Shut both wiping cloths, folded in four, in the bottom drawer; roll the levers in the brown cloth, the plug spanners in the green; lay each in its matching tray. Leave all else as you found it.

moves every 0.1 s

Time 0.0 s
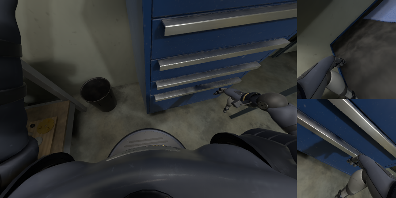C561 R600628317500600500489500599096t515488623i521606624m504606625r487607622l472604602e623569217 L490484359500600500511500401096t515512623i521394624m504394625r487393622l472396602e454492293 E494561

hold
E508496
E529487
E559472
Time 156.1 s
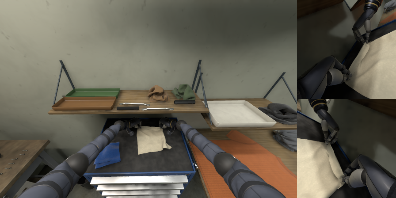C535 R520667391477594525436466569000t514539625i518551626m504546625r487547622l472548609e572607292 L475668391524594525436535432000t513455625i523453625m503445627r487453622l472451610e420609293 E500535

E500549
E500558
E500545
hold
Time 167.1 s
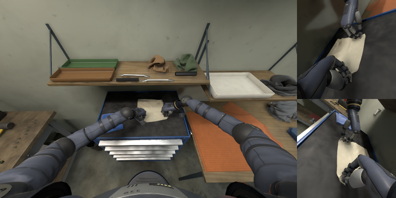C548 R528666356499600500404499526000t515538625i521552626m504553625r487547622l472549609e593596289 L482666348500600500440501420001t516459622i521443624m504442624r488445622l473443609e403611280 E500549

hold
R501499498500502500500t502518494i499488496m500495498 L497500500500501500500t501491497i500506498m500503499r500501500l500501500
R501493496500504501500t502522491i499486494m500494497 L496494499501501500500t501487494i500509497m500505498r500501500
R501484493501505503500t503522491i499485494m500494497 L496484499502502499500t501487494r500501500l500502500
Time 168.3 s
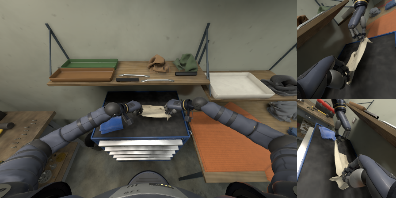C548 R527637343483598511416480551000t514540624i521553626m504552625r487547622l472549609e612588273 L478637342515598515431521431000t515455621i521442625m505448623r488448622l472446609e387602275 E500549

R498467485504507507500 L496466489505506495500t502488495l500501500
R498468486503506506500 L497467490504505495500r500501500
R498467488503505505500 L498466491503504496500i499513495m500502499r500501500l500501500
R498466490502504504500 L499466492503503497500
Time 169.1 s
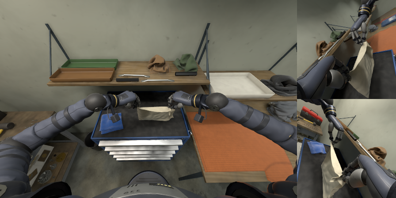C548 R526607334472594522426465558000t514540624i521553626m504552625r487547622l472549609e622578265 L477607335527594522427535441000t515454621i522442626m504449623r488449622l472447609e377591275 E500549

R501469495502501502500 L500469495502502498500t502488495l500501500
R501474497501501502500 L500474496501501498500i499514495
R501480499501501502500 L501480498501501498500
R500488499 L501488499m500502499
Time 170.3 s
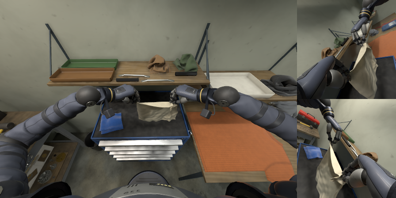C548 R526596333470592524428462558000t514540624i521553626m504552625r487547622l472549609e623574264 L477596334530592524427538443000t515454622i522443626m504450623r488450622l472448609e376587277 E500549

hold
hold
hold
hold
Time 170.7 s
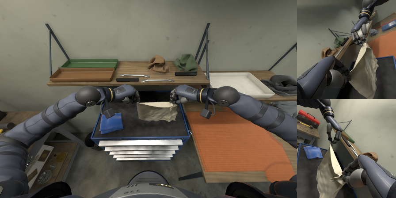C548 R526596333470592524428462558000t514540624i521553626m504552625r487547622l472549609e623574264 L477596334530592524427538443000t515454622i522443626m504450623r488450622l472448609e376587277 E500549

hold
hold
hold
hold
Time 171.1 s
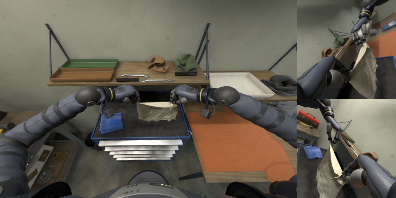C548 R526597333470592524428462558000t514540624i521553626m504552625r487547622l472549609e623574264 L477596334530592524427538443000t515454622i522443626m504450623r488450622l472448609e376587277 E500549

hold
hold
hold
hold
R500505498 L499506498e496498497
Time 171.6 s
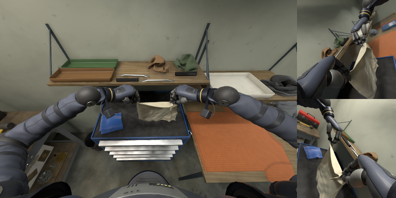C548 R526597333470592524428462558000t514540624i521553626m504552625r487547622l472549609e624574264 L477596334530592524427538443000t515454622i522443626m504450623r488450622l472448609e376587277 E500549

R499512497 L498512496
R499519497501500501500 L497518496501500499500
R499523500502500502500 L497523498502500498500
R500526508502501503500 L498526507502499497500
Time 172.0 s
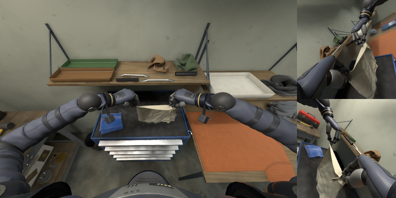C548 R526604333469592525429460557000t514540624i521553626m504552625r487547622l472549609e624576262 L476603333531592525428540443000t515454622i522443626m504450623r488450622l472448609e374588272 E500549

R501525516503502504500 L499526515503498496500
R501523523503502504500 L500524522503498496500
R501521526503501503500 L500521525503498497500
R501519527503501503500 L500518527503498497500
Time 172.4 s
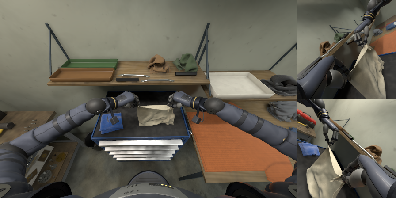C548 R526614342465589529432454557000t514540624i521553626m504552625r487547622l472549609e621582263 L476613341535589529432546443000t515454621i522443626m504450623r488450622l472448609e376593270 E500549

R501518527503502503500 L500518527503498497500
R500518525503502503500 L500518527503499496500m500501500
R500519524503502503500 L499520526503499497500
R500521524502502502500 L499522525502498498500
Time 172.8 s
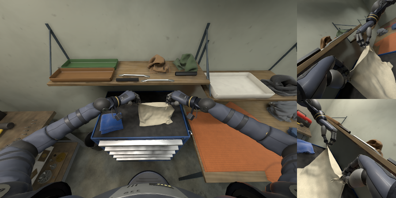C548 R526622353461586534436449557000t514540624i521553626m504552625r487547622l472549609e616587268 L476622353539586534435551444000t515454621i522443626m504450623r488450622l472448609e380596273 E500549

R499522524 L500522524
R499522524500501500500e488503518 L499523523500498500500
R501523524500502500500e488503516 L499524523
R501522523 L500525522500498500500
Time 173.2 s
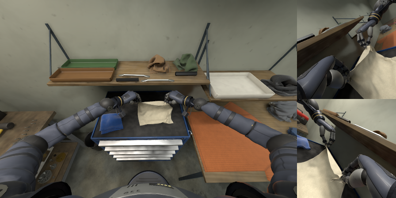C548 R525632363461585535437448558000t514540624i521553626m504552625r487547622l472549609e611589275 L476632363539585535437552442000t515454621i522443626m504450623r488450622l472448609e384597278 E500549

R500522522501502500500 L500524522
R501524522 L500524522
R502525523500502499500 L499521523500499500500
R501524524499502498500 L500522524499498501500
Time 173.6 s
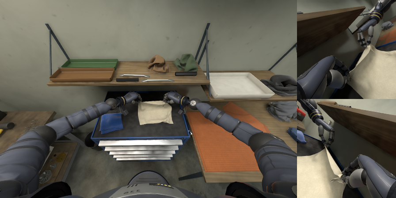C548 R526642373462585536439448559000t514540624i521553626m504552625r487547622l472549609e603597279 L476642373538585535438552441000t515454621i522443626m504450623r488450622l472448609e389593287 E500549

R499523524498502498500 L500522526499497503500e520498519
R499522524497502497500 L500522527497498504500e526511512
R500520525496502495500 L500522526495498505500e529514510
R500519525495502494500 L500521525495498505500e531510512
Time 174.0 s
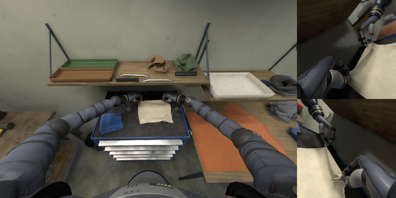C548 R526651384467589533438454563000t514540624i521553626m504552625r487547622l472549609e592601286 L476652384533589532437546437000t515454621i522443626m504450623r488450622l472448609e400595294 E500549

R500520524495502494500 L500521524496498505500e532506513
R500519523496502495500 L500519523496498505500
R500517521496502496500 L501517520496499504500
R499513518497501496500 L501513516497499504500
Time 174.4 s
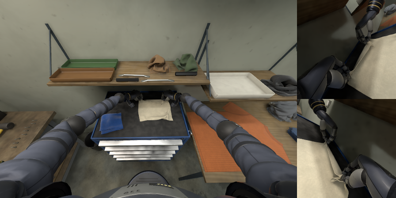C548 R526660393474593527437463568000t514540624i521553626m504552625r487547622l472549609e579600294 L476660393526593527436538433000t515454621i522443626m504450623r488450622l472448609e414598299 E500549

R499510513498501497500 L501509512498499503500
R499505507 L500504507
hold
hold
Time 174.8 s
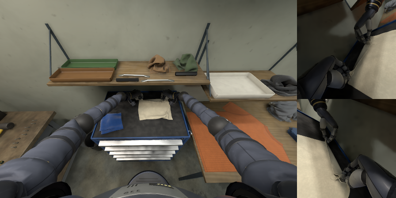C548 R526663397476594525436466569000t514540624i521553626m504552625r487547622l472549609e572599298 L477663397524594525436535432000t515454621i522443626m504450623r488450622l472448609e421598301 E500549

Lr500501500
hold
hold
hold
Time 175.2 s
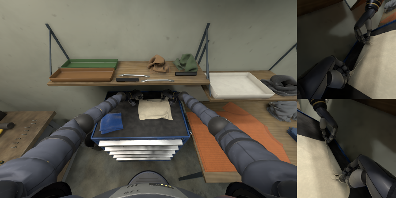C548 R526663397477594525436466569000t514540624i521553626m504552625r487547622l472549609e572599298 L477663397524594525436535432000t515454621i522443626m504450623r488451622l472448609e421598301 E500549

hold
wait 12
Rt503518493i499487495m500496498r500502500l500502501 Lt502490496i498512496m500499500r499498500l500499500
Rt502504497i500501499m500506499r500507500l498509501 Lt501503500i498501498m500491501r499492501l499491501
Rt501487500i500514500m500518500r499522501l498520501 Lt500520503i499489500m500482503r500481501l499483501
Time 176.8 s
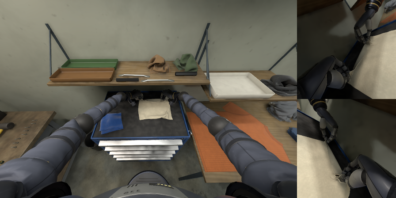C548 R526663397477594525436466569000t514540623i521554626m504555625r487551622l471554610e572599298 L477663397524594525436535432000t515455622i521442625m504445624r487446622l471443610e421598301 E500549

Rt501479501i499519500m500520501r499524500l500525500 Lt500526503i499485499m500478502r500479500l500480500
Rt500479502i499516500m500516501r501518500l502518499 Lt500523502i500484500m500484501
Rt500489500i500510499m500507500r501509499l502508499 Lt500511501i500492500r500491499l501492499
Rl501502499 Lt500504500l501495499
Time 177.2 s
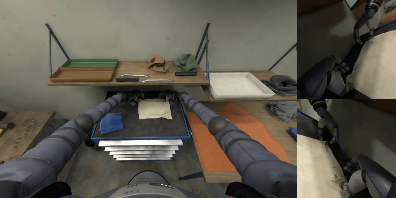C548 R526663397477594525436466569038t515520624i521572626m504574625r487574622l472576609e572599298 L477663397524594525436535432039t515481625i521426625m504426625r487427622l472425610e421598301 E500549

Rt500499500
Rl500501500
hold
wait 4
R501494499499501499500 L499493500499499501500
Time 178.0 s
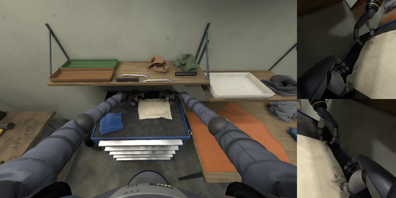C548 R526663397477594525436466569040t515519625i521574625m504574625r487575622l472577609e572599298 L477663397523594525436534432040t515481624i521426625m504426625r487425621l473423609e421598301 E500549

R503487499498501498500 L498487500498497502500
R505480499498502498500 L496483499497496502500
R505479497497504498500 L496483497496495503500
R507484495497507498500e525480503 L495487494496493503500
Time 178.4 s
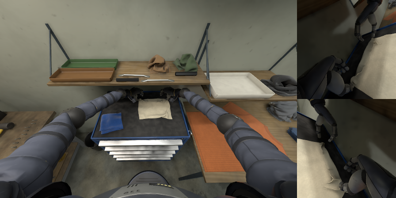C548 R528655396481596523439471573040t515519625i521574625m504574625r487575622l472577609e580594298 L475656396518596522439529426040t515481624i521426625m504426625r487425621l473423609e414590304 E500549

R508493492497508498500 L496493490497491501500e482486501
R509497489496509498500 L496497485497490501500e483501493
R509497485496510499500 L496497481497490501500e483510487
R510497482497511499500 L495497479497489502500
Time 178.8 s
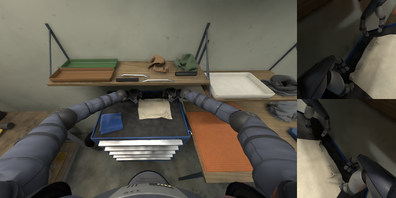C548 R532653391487597520449476582040t515519625i521574625m504574625r487575622l472577609e589587297 L473655389513597520450524417040t515481624i521426625m504426625r487425621l473423609e406588302 E500549

R511499480497511498500 L495498478497489502500
R511499480497512498500 L497498478497489502500
R510500481497512499500 L498499479497489502500
R509501482497511499500 L499500480497489501500
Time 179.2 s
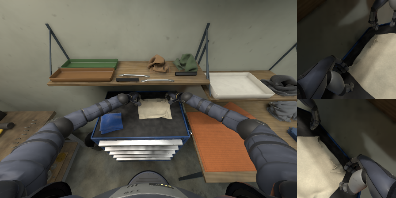C548 R537653382492598518463481591040t515519625i521574625m504574625r487575622l472577609e596591290 L471654380507598518464519409040t515481624i521426625m504426625r487425621l473423609e401595295 E500549

R508501483497511499500 L499500481497489501500
R506502482497511499500 L500501482497489501500
R506503481497511499500 L502502481497489501500
R506503482497510499500 L503502481497490501500
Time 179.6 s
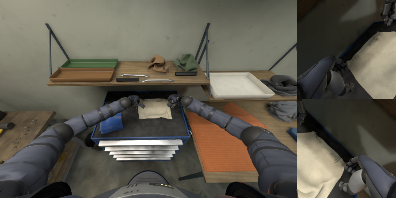C548 R540654374496599515479485597040t515519625i521574625m504574625r487575622l472577609e599595284 L471654371503599514479515403040t515481624i521426625m504426625r487425621l473423609e401600291 E500549

R505503484497510499500e504503493 L504502483497491501500e503506497
R504503486497508499500 L503502487498493501500e503504499
R503503489498506499500 L503502491498494501500
R501502493499504500500 L502501494499496500500
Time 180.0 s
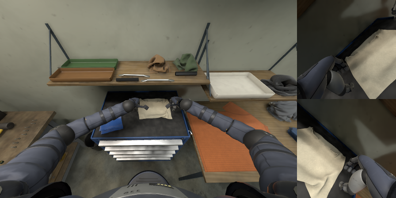C548 R541655368499599512489488599040t515519625i521574625m504574625r487575622l472577609e601596282 L472655366501599512490512401040t515481624i521426625m504426625r487425621l473423609e402602290 E500549

R500501497
R500500500
hold
hold
R498500503499499499500 L501500502499499500500
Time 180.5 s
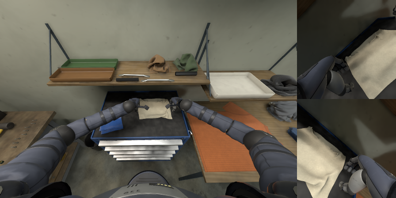C548 R541655368499599512490488599040t515519625i521574625m504574625r487575622l472577609e601597281 L472655366501599512490512401040t515481624i521426625m504426625r487425621l473423609e403602290 E500549

R496501508499498499500 L504500506498498500500
R493502516498496500500 L508502511497497500500
R489503524496494500500 L510505515496495500500
R488504527496493499500 L510508515495494500500
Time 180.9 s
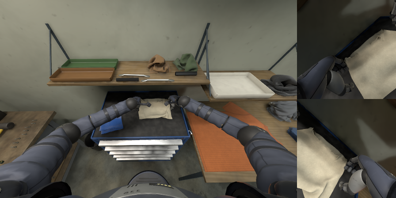C548 R538656375499600508484492598040t515519625i521574625m504574625r487575622l472577609e596596287 L475656370501600508495508400040t515481624i521426625m504426625r487425621l473423609e409602293 E500549

R488507525495492499500 L509510513494494501500
R492510518495491499500 L506512509495494501500
R495512510496492499500 L503514504497495500500
R498514504498495499500 L500514500498497500500
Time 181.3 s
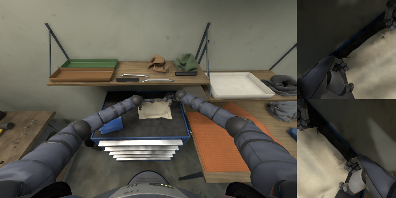C548 R535661382500600500472500596040t515519625i521574625m504574625r487575622l472577609e587593295 L478661374500600500504500400040t515481624i521426625m504426625r487425621l473423609e417603296 E500549

R498514501 L500512499
R500510500 L499509500
R500505500500500500500
hold
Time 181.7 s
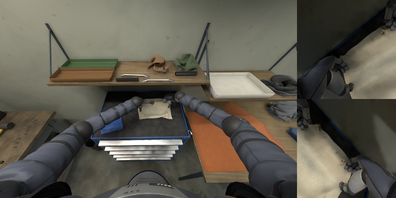C548 R535665383501600500471500596040t515519625i521574625m504574625r487575622l472577609e585595296 L478665374500600499505499400040t515481624i521426625m504426625r487425621l473423609e419604296 E500549

hold
hold
R500500499 L500500499
R500502499 L500502499
R500503500 L500503500
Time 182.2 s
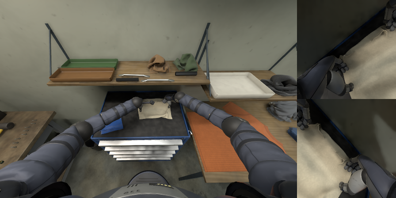C548 R535666383500600500471500596040t515519625i521574625m504574625r487575622l472577609e585595295 L478666374500600499504499400040t515481624i521426625m504426625r487425621l473423609e419604296 E500549

R500503500 L501503500
R500503500 L500504500
R500504500
R500505500
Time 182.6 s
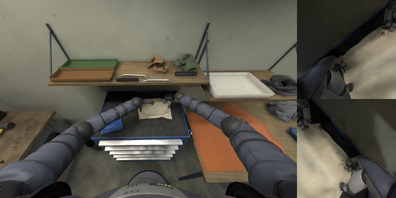C548 R534666383500600500471500596040t515519624i521574625m504574625r487575622l472577609e584595296 L478666374500600500504500400040t515481624i521426625m504426625r487425621l473423609e419604296 E500549

L500504500
Rt500501500 L500505500
hold
Rt501501500 Lt501499500
R501504500
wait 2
Rt501506500i500496500m500495500r500495500l500495500 Lt501495500i500505500m500505500r500505500l500505500
Rt500505500 Lt500495500
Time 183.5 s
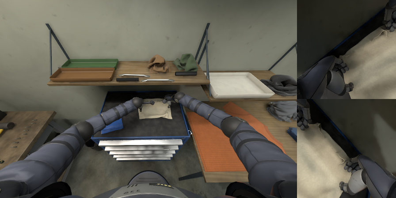C548 R534666383500600500471500596036t515521624i521572625m504572625r487572622l472574609e584595296 L478666374500600500504500400035t515479624i521428625m504428625r487428621l472426609e419604296 E500549

Rt500505500i500495500m500495500r500495500l500495500 L499504500t500495500i500505500r500505500l500505500
R501505501t500505500i500495500m500495500r500495500l500495500 Lt500496500i500505500m500504500r500505500l500505500
Ri500495500m500495500r500495500l500495500 Lt500496500i500505500m500504500r500505500l500505500
Rt500505500i500495500m500495500r500495500l500495500 L499505500t500496500i500505500m500504500r500505500l500505500
